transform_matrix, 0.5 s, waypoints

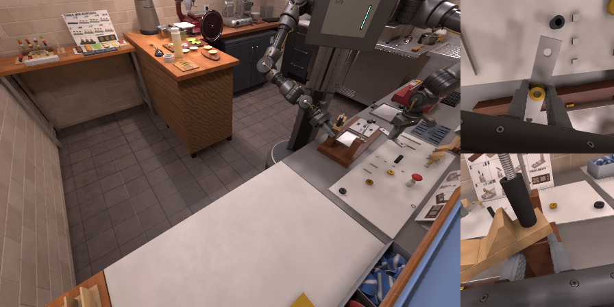R 548 100 978, 42 83 -37, 89 -45 0, 32. L 433 377 961, -1 -1 -100, 63 -78 0, 25. Base. Camera 1437 -86 1580, -65 -27 -71, -39 92 0
right matrix: 0.164 0.893 0.420 0.548 0.331 -0.451 0.829 0.100 0.929 0.003 -0.369 0.978; gripper: 0.032
left matrix: 0.778 0.628 -0.013 0.433 0.628 -0.778 -0.009 0.377 -0.016 -0.002 -1.000 0.961; gripper: 0.025
base: 0.000 0.000 0.000

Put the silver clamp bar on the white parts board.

right matrix: 0.164 0.893 0.420 0.548 0.328 -0.451 0.830 0.099 0.930 0.002 -0.367 0.978; gripper: 0.022
left matrix: 0.516 0.856 -0.006 0.411 0.856 -0.516 -0.008 0.467 -0.010 -0.001 -1.000 0.900; gripper: 0.000
